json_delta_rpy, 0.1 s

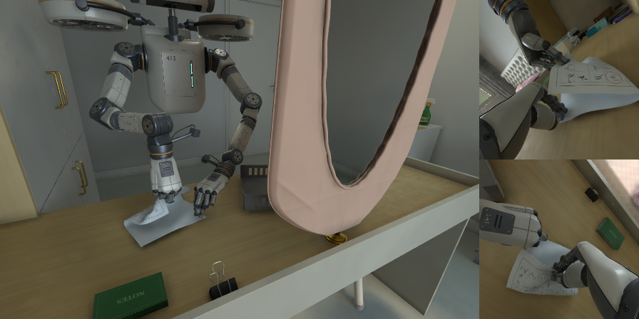R 458 -142 86, -53 -6 -85, 84 8 -53, 0, tips 15 38 126, 25 49 126, 6 52 127, -10 43 56, -22 42 51. L 484 -59 14, 22 -34 -91, -51 76 -41, 0, tips 15 -45 123, 24 -49 125, 6 -49 125, -10 -43 56, -22 -42 51. Camera 1089 -229 438, -83 43 -36, 45 89 2

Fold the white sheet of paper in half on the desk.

{"right": {"position": {"x": -8.4, "y": -0.2, "z": 8.8}, "rotation": {"roll": 0.3, "pitch": -1.7, "yaw": 0.4}}}
